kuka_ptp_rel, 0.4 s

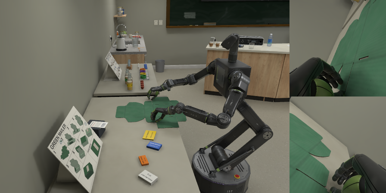R joints 39 38 -47 94 8 -50 52, 632 -220 821, 43 1 -90, 90 1 43, 11, tips 15 34 124, 21 60 126, 4 60 126, -12 61 122, -28 63 109. L joints 33 35 -33 90 46 -37 -25, 625 190 819, 54 1 -84, -61 69 -39, 11, tips 14 -34 124, 21 -60 126, 4 -60 126, -12 -61 122, -28 -63 109. Torso joints 362. Base. Camera 753 1663 1610, -3 -93 -38, -100 4 -1

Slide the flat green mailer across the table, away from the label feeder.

R: PTP_REL {A1 -3.19, A2 2.48, A3 0.79, A4 5.83, A5 -1.42, A6 -2.17, A7 1.97}
R: GRIP(14.1)
L: PTP_REL {A1 -3.96, A2 1.94, A3 1.55, A4 5.89, A5 -2.75, A6 -1.04, A7 3.36}
L: GRIP(13.6)
L: SET_thumb({thumb_x 2.3, thumb_y -0.5, thumb_z -0.3})
SET_torso({t1 -0.8})
